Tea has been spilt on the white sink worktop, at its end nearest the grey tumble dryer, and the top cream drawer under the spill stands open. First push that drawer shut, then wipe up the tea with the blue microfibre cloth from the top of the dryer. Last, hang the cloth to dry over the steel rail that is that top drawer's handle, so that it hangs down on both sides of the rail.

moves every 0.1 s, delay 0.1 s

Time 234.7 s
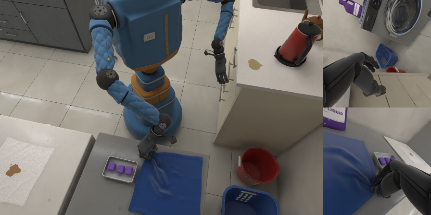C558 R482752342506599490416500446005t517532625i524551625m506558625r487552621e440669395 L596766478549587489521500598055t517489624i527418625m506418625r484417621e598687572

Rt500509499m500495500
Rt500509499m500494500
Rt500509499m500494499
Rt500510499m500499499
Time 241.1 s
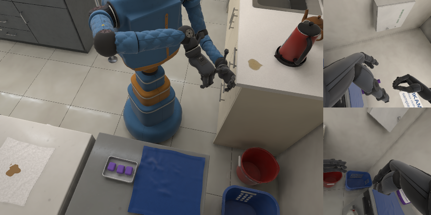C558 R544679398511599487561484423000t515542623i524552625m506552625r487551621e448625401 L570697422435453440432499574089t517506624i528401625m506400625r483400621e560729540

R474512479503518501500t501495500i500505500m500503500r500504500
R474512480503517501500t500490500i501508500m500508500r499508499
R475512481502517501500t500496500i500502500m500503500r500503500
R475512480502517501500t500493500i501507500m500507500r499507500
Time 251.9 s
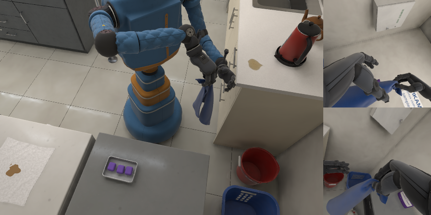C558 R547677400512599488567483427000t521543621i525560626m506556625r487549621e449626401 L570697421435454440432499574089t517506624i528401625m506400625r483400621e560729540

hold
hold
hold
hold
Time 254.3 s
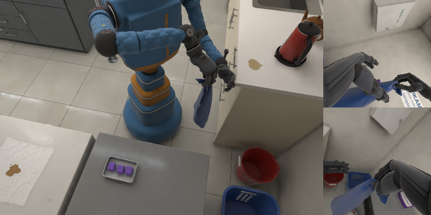C558 R547677401512599488567483427000t521543621i525560626m506556625r487549621e449626401 L570697421435454440432499574089t517506624i528401625m506400625r483400621e560729540

hold
hold
hold
hold
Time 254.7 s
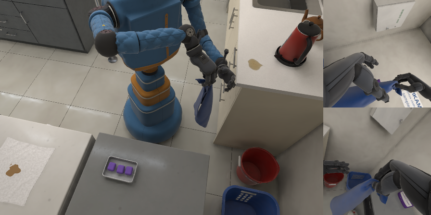C558 R547677401512599488567483427000t521543621i525560626m506556625r487549621e449626401 L570697421435454440432499574089t517506624i528401625m506400625r483400621e560729540

hold
hold
hold
hold
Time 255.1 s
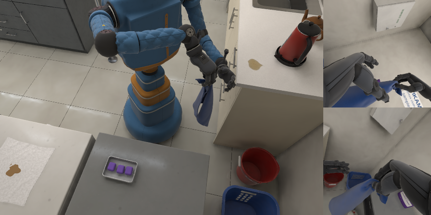C558 R547677401512599488567483427000t521543621i525560626m506556625r487549621e449626401 L570697421435454440432499574089t517506624i528401625m506400625r483400621e560729540

hold
hold
hold
hold
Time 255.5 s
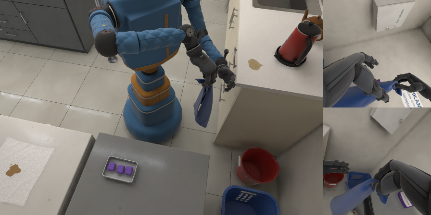C558 R547677401512599488567483427000t521543621i525560626m506556625r487549621e449626401 L570697421435454440432499574089t517506624i528401625m506400625r483400621e560729540

hold
hold
hold
hold
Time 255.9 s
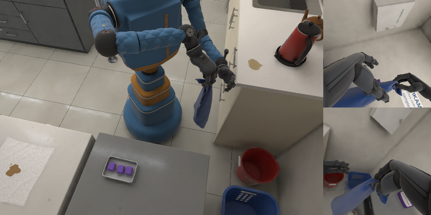C558 R547677401512599488567483427000t521543621i525560626m506556625r487549621e449626401 L570697421435454440432499574089t517506624i528401625m506400625r483400621e560729540

hold
hold
hold
hold
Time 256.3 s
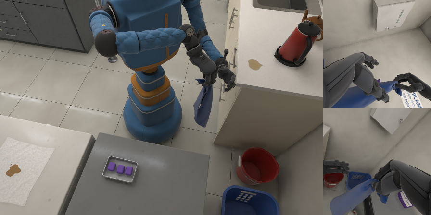C558 R547677401512599488567483427000t521543621i525560626m506556625r487549621e449626401 L570697421435454440432499574089t517506624i528401625m506400625r483400621e560729540

hold
hold
hold
L497498499
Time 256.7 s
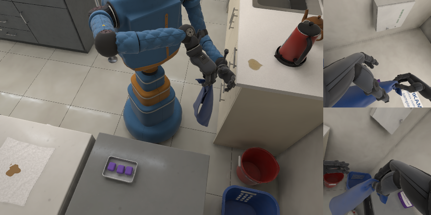C558 R547677401512599488567483427000t521543621i525560626m506556625r487549621e449626401 L570697421435454440432499574089t517506624i528401625m506400625r483400621e560729540

L487495490
L476492480
L471491475
L472492476t500498500i500502500m500503500r500501500
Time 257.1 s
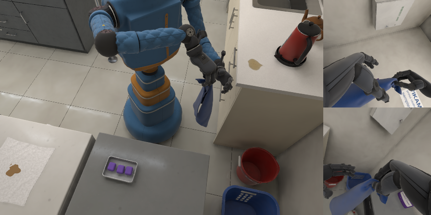C558 R547677400512599488567483427000t521543621i525560626m506556625r487549621e449626401 L562695414435453440432499574089t517506624i528401625m506400625r483400621e557729534

L475491479t500496500i500504500m500505500r500504500
L479490483t500493500i499507500m500507500r501506500
L482489486t500490500i499510500m500511500r501511500
L486489489t500490500i499510500m500510500r501511500
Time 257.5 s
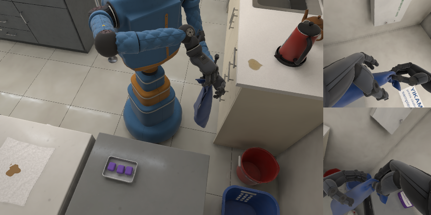C558 R547677400512599488567483427000t521543621i525560626m506556625r487549621e449626401 L553692406435453440432499574077t517500624i528407625m506406625r483405621e554729527

L492493494t500494500i500503500m500502500r501507500
Lt500501500m500501500r500500499
Lt500501500i500499500r500502500
Lt500489500i499507500m500505500r500502500
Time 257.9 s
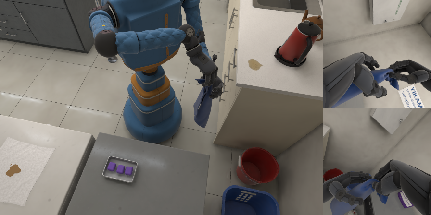C558 R547677400512599488567483427000t521543621i525560626m506556625r487549621e449626401 L550690403435454440432499574066t517494624i527412625m506412625r484413621e554729524

Lt500500499i500501500m500502500
Lt500499500i500501500m500502500
hold
hold
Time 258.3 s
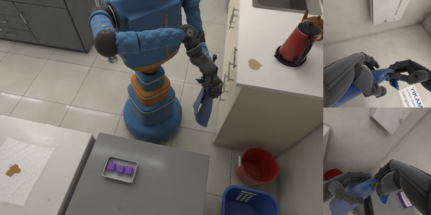C558 R547677400512599488567483427000t521543621i525560626m506556625r487549621e449626401 L550690403435454440432499574060t517492624i527415625m506415625r484415621e554729524

hold
hold
Lt500501500m500502500r500501500
Lt500497500i500504500m500505500r500505500
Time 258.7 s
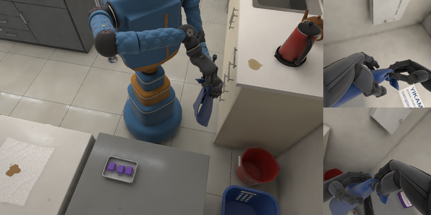C558 R547677400512599488567483427000t521543621i525560626m506556625r487549621e449626401 L550690403435454440432499574060t517491624i527415625m506415625r484415621e554729524

Lm500505500
Lm500505500r500505500
Lt500497500i500504500m500505500r500505500
Lt500497500i500505500m500505500r500505500
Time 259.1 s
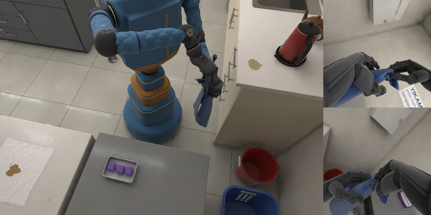C558 R547677400512599488567483427000t521543621i525560626m506556625r487549621e449626401 L550690403435454440432499574052t517489624i527418625m506421625r484420621e554729524

Lt500497500m500505500r500505500
Lt500496500i499506500m500505500r500506500
Lt500496500i499506500m500505500r501506500
Lt500495500i499506500m500505500r501506500
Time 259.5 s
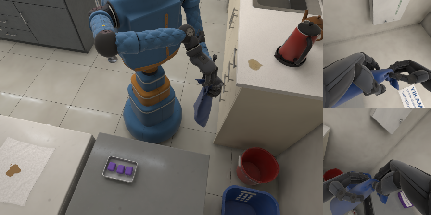C558 R547677400512599488567483427000t521543621i525560626m506556625r487549621e449626401 L550690403435454440432499574042t517485624i526425625m506428625r485427621e554729524

Lt500495500i499507500m500505500r501506500
Lt500494500i499507500m500505500r501506500
Lt500494500i499507500m500505500r501506500
Lt500494500i499507500m500505500r501506500
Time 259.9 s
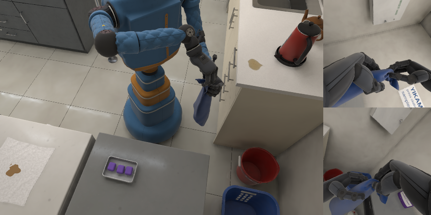C558 R547677400512599488567483427000t521543621i525560626m506556625r487549621e449626401 L550690403435454440432499574029t517479624i525433625m506434625r486435621e554729524

Lt500493500i499507500m500505500r501506500
Lt500494499i499508499m500505499r501506500
Lt500493499i499508499m500506500r501506499
Lt500494499i499508499m500505500r501506499
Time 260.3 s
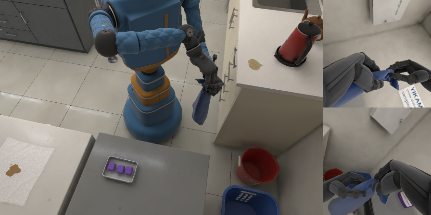C558 R547677400512599488567483427000t521543621i525560626m506556625r487549621e449626401 L550690403435454440432499574013t517471624i524442625m506441624r487443621e554729524

Lt500495500m500505500r501506500
Lt500495500i499507499m500506500
Lt500494500r500505500
Lt500497500i500503499m500506500r500504500
